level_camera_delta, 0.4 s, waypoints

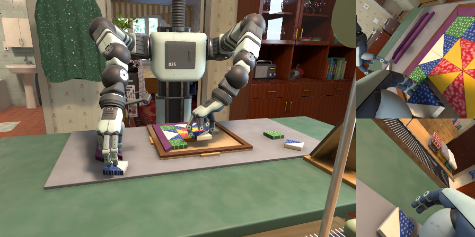R -150 245 521, 1 100 0, 2 0 -100, 60, tips 13 3 105, 20 75 105, 5 75 105, -8 34 55. L 76 245 682, -1 100 0, 96 1 27, 45, tips 13 -11 105, 20 -68 105, 5 -69 105, -8 -36 47. Base. Camera 297, 0 28 96, 100 -1 0

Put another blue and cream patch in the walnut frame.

R499508500499503501500t500500500i500500500m500500500r500500500 L501506500500501499485t501482498i499510499m500509498r500500500 B500500500
